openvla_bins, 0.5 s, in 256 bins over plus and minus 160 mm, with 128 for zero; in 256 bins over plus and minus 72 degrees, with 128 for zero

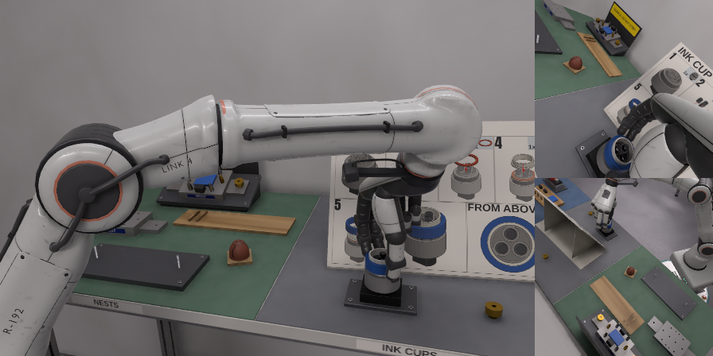R 197 135 758, 8 94 33, -14 -31 94, 63, tips 21 24 177, 34 109 178, 9 109 178, -14 57 94, -30 56 84. Camera 1350, -6 -94 -33

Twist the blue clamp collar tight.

129 129 128 127 107 121 119 128 128 128 128 128 128 128 128 128 128 128 128 128 128 128
